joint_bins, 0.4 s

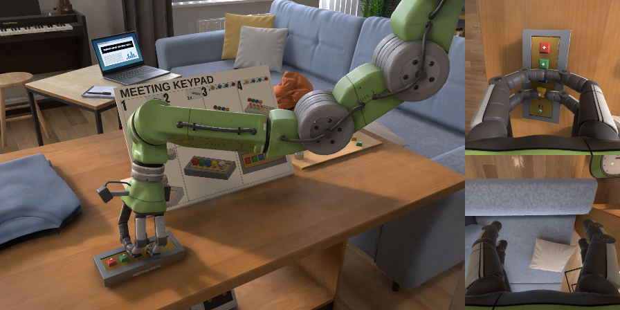R joints 60 66 -10 50 130 134 -20, 387 -735 207, 0 0 -100, 0 100 0, 126, tips 18 -74 147, 18 74 147, -18 74 147, -18 -74 147. L joints 58 4 36 55 132 105 -91, 286 645 26, -15 26 -95, 99 2 -15, 0, tips 18 6 130, 18 -3 130, -18 -13 131, -18 11 127. Torso joints 760. Base. Camera -363 841 574, 75 -48 -46, -53 -85 1

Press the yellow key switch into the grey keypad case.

128 129 128 126 129 126 129 255 128 128 128 128 128 128 128 128 128 128 128 128 128 127 132 130 126 133 125 0 128 128 128 128 128 128 128 128 128 128 128 128 128 128 128 128
